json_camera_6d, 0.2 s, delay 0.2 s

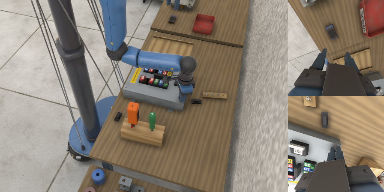R 185 11 1300, 0 64 77, 21 76 -62, 8. L 176 -561 1664, 0 63 78, 63 60 -49, 60. Base. Camera 1102, 0 -63 -78
{"right": {"position": [0.185, 0.011, 1.300], "rotation": [0.978, -0.161, 0.130, 0.207, 0.755, -0.622], "gripper": 0.008}, "left": {"position": [0.176, -0.561, 1.664], "rotation": [0.776, -0.489, 0.398, 0.630, 0.601, -0.491], "gripper": 0.060}, "base": [0.000, 0.000, 0.000]}

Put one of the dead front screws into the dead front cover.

{"right": {"position": [0.186, 0.013, 1.302], "rotation": [0.978, -0.161, 0.131, 0.207, 0.756, -0.621], "gripper": 0.000}, "left": {"position": [0.176, -0.561, 1.664], "rotation": [0.776, -0.489, 0.398, 0.630, 0.601, -0.491], "gripper": 0.060}, "base": [0.000, 0.000, 0.000]}
